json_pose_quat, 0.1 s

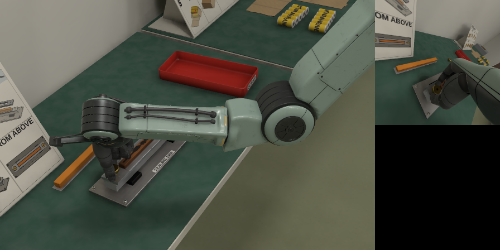R 540 404 923, 0 0 -100, 74 -67 0, 11, tips 20 35 148, 21 78 149, 8 52 86, -13 48 77. Camera -263 871 1737, 60 -52 -61, -68 -74 -4
{"arm": {"position": [0.540, 0.404, 0.923], "rotation": [0.001, -0.913, -0.408, 0.000], "gripper": 0.011, "thumb": [0.020, 0.035, 0.148], "index": [0.021, 0.078, 0.149], "middle": [0.008, 0.052, 0.086], "ring": [-0.013, 0.048, 0.077]}}

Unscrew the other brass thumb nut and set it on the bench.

{"arm": {"position": [0.541, 0.403, 0.923], "gripper": 0.008, "thumb": [0.020, 0.040, 0.147], "index": [0.021, 0.075, 0.149], "middle": [0.008, 0.053, 0.086], "ring": [-0.013, 0.049, 0.077]}}
